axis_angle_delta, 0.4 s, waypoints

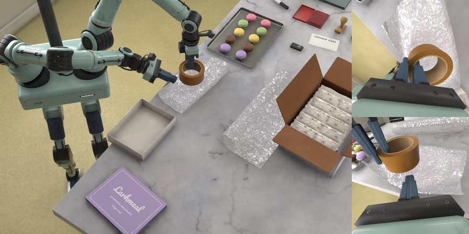R 148 455 936, 33 84 -43, 93 -36 0, 0. L 116 530 985, -1 -1 -100, 100 -1 -1, 16. Camera 1448 194 2392, -60 13 -79, 20 98 0

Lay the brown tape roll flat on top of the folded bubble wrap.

right position: 0.0 0.0 -0.5; rotation: -0.88 0.25 -0.41 1.2
left position: -0.3 -0.4 -3.2; rotation: 0.11 -0.07 0.99 0.8; gripper: 0.0
